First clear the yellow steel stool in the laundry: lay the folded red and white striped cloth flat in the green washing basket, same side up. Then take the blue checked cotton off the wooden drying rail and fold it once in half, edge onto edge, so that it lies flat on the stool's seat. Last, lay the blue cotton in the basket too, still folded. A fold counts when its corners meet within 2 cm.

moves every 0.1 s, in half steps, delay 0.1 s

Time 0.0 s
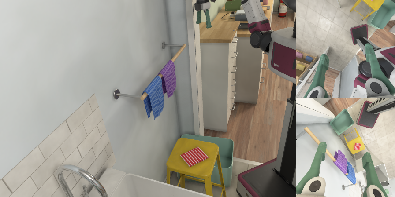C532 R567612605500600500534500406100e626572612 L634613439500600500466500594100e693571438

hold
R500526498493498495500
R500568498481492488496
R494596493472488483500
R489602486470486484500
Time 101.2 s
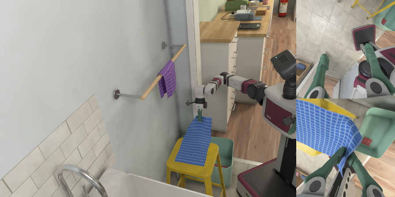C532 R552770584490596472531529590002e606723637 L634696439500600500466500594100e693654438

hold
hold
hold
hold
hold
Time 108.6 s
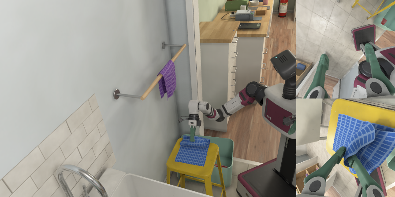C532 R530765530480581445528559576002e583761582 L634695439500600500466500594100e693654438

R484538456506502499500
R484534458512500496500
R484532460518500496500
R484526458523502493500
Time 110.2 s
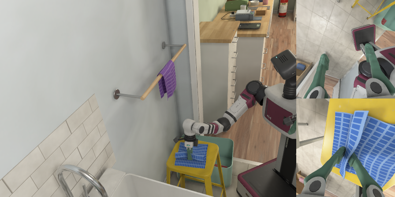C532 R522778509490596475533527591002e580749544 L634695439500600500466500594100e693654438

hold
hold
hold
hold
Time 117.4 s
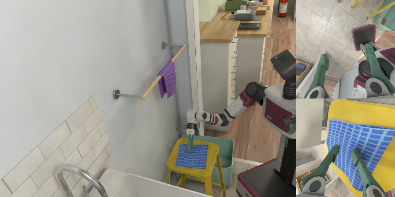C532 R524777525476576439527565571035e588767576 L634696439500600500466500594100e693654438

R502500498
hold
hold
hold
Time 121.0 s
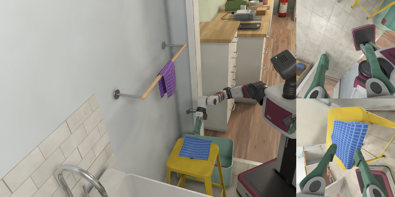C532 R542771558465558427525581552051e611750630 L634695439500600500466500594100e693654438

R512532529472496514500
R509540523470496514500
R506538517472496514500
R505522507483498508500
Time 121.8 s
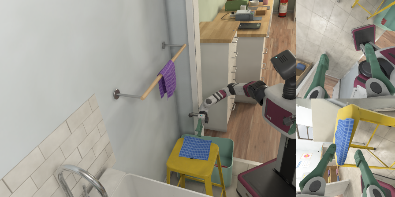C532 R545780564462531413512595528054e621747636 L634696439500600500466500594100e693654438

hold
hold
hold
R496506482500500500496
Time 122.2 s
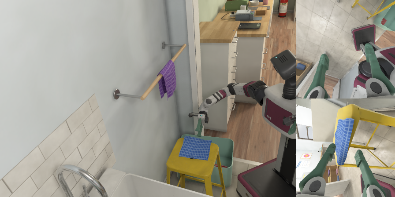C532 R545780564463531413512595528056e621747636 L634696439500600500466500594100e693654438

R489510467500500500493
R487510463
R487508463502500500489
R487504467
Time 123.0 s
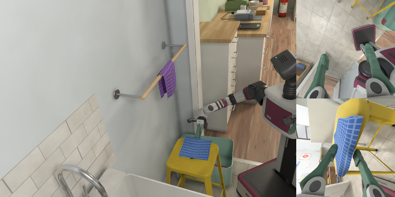C532 R540783553463532413512595529045e619762624 L634696439500600500466500594100e693654438

R500498502500500500460
R500498500500500500460
R500500500500500500460
hold
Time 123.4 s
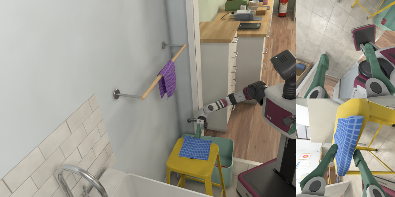C532 R540782553463532413512595529044e619762624 L634696439500600500466500594100e693654438

hold
R500500500500500500462
hold
hold
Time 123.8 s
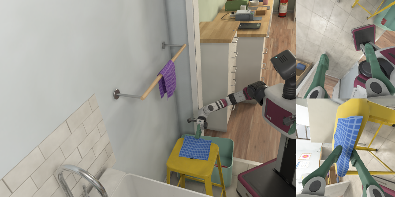C532 R540783553463532413512595529016e619762624 L634696439500600500466500594100e693654438

hold
hold
hold
hold
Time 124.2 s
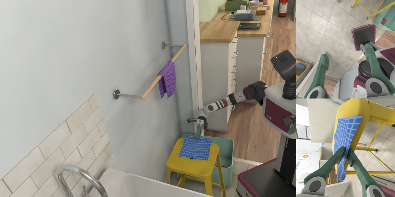C532 R540782553463531413512595529002e619762624 L634696439500600500466500594100e693654438

R500498500
R500480500
R500458498
R497446494
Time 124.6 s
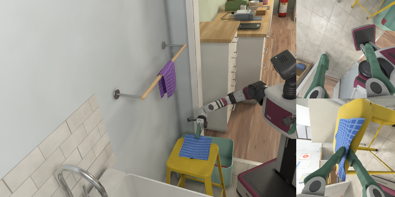C532 R540779553463532413513595529002e619760625 L634696439500600500466500594100e693654438

R497440490500500500500
R494434485504500497500
R491432481506500497500
R491430479506500499500
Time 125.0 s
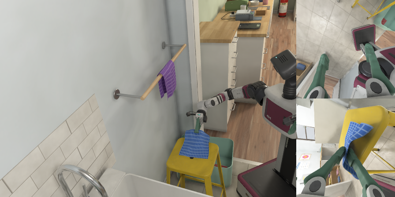C532 R539765550463535414514594532002e614753629 L634695439500600500466500594100e693654438

R493428479504500499500
R493428481506500497500
R491430481508500497500
R491430479508500497500
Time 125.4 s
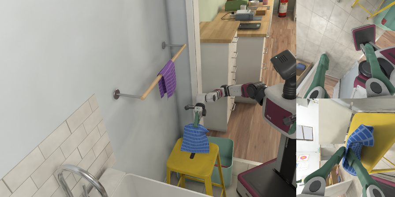C532 R538750546464540416515592536002e606745630 L634695439500600500466500594100e693654438

R493430479508500497500
R493430481508500497500
R494434483508500497500
R495460491
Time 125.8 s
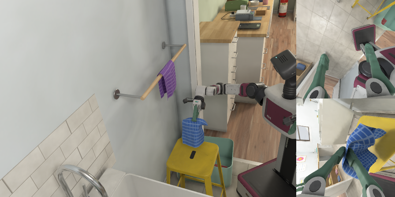C532 R536734541465546418518589542002e596737627 L634696439500600500466500594100e693654438

R497486496
hold
hold
hold
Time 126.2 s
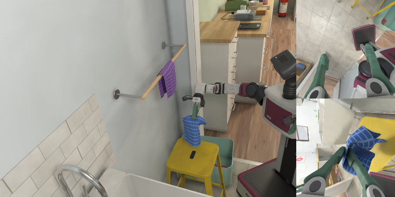C532 R536730541465547419518588543002e592735625 L634695439500600500466500594100e693654438

hold
hold
hold
hold
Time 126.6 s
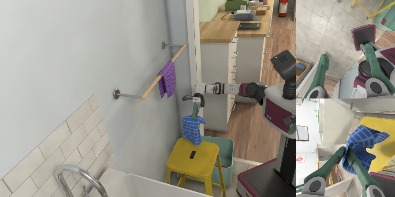C532 R536731540465547419518588543002e592735625 L634696439500600500466500594100e693654438

hold
hold
hold
hold
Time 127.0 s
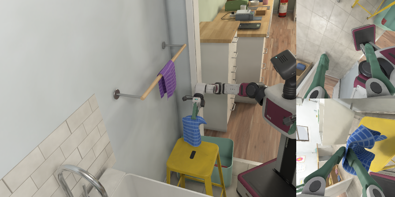C532 R536731540465547419518588543002e593735625 L634696439500600500466500594100e693654438

hold
hold
R500500500502500498500
hold
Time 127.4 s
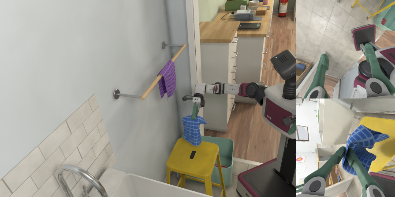C532 R536731540465547419519588543002e592735625 L634695439500600500466500594100e693654438

R500500500500500500500
hold
hold
hold
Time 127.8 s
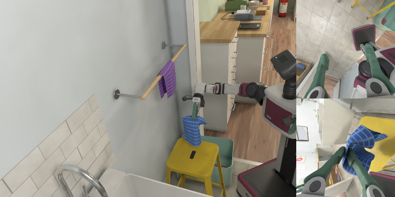C532 R536731540465547419519588543002e592735625 L634695439500600500466500594100e693654438

hold
hold
hold
hold
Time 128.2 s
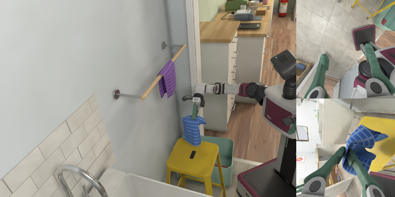C532 R536731540465547419519588543002e592735625 L634696439500600500466500594100e693654438

hold
hold
hold
hold
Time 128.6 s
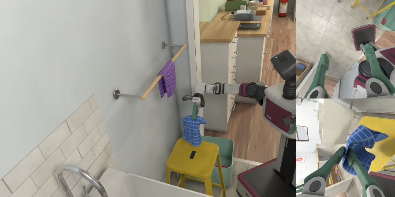C532 R536731540465547419519588543002e592735625 L634696439500600500466500594100e693654438

hold
hold
hold
hold
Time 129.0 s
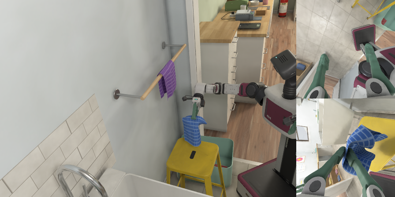C532 R536731540465547419519588543002e592735625 L634696439500600500466500594100e693654438

hold
R514496514514496502500
R528494526529490502500
R533494534533488501500
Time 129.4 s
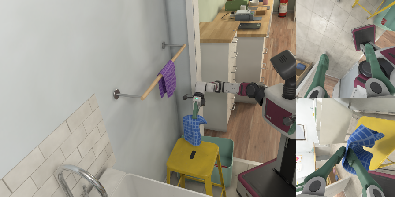C532 R538730543466553422517585550002e593732627 L634696439500600500466500594100e693654438

R534498540535490501500
R533502546534492499500
R531502550534494495500
R530504554535498493500
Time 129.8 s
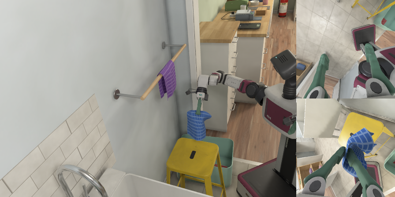C532 R545730552471571436512569571002e597716632 L634696439500600500466500594100e693654438

R529508561535500491500
R528512567533502487500
R526514571530504486500
R520518574528508482500
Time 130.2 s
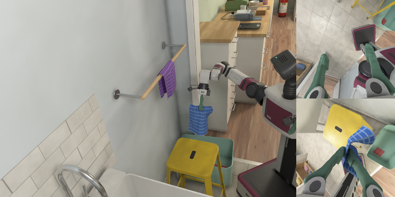C532 R551732566476587456517548586002e603700635 L634696439500600500466500594100e693654438

R517526576526514480500
R509536580521518479500
R503544578517520477500
R496554575511522478500
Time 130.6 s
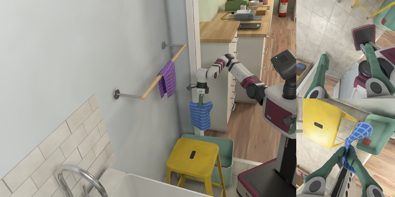C532 R553739583487596474533529590002e611687634 L634696439500600500466500594100e693654438

R494562572506524483500
R495566567504522485500e498474488
R497564563503522490500e498504498
R499566563501520492500e494510501
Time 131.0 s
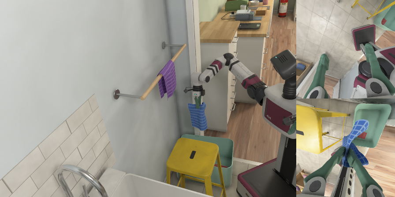C532 R552755600497598479553520583002e610686633 L634696439500600500466500594100e693654438

R505568564501520492500e497516505
R509566563501520494500e499518504
R513566563501518496500e501520508
R519566562501516496500e505518509
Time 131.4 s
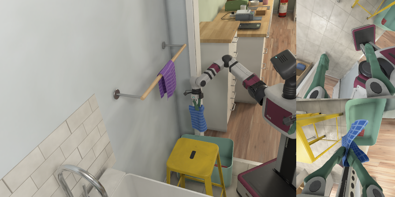C532 R554770614499598479565516574002e610690634 L634695439500600500466500594100e693654438

R525564563502516498500e503518508
R529560565502516498500e505514507
R531558564502516500500
R535556564504514501500
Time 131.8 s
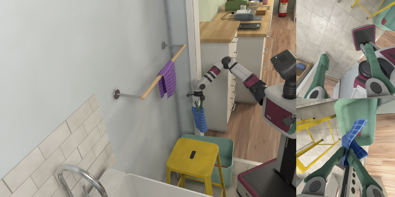C532 R559782627499598479573515567002e611693636 L634696439500600500466500594100e693654438

R539552565504512501500
R543546565505512503500
R548544566507512505500
R548540568509510509500
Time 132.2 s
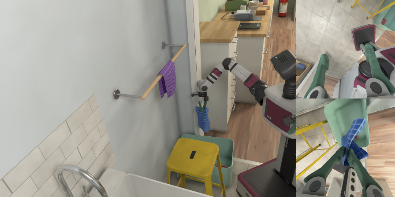C532 R568793641495598482579516560002e614696638 L634695439500600500466500594100e693654438

R545532562510508511500
R530518538507504507500
hold
hold
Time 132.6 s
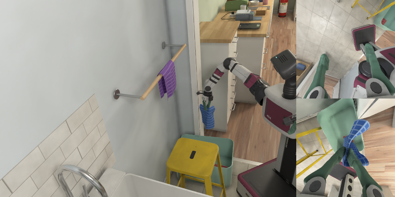C532 R576799652488598487580518557002e615696639 L634695439500600500466500594100e693654438

hold
hold
R500500500
hold
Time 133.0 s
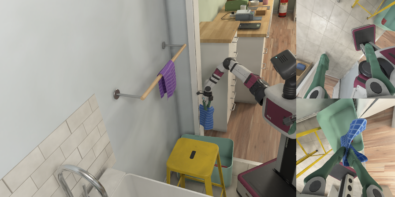C532 R575799652488598487580517557002e615696639 L634695439500600500466500594100e693654438

hold
hold
hold
hold
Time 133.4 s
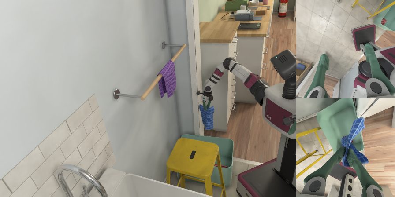C532 R575799652488598487580517557002e615696639 L634695439500600500466500594100e693654438

hold
hold
hold
hold
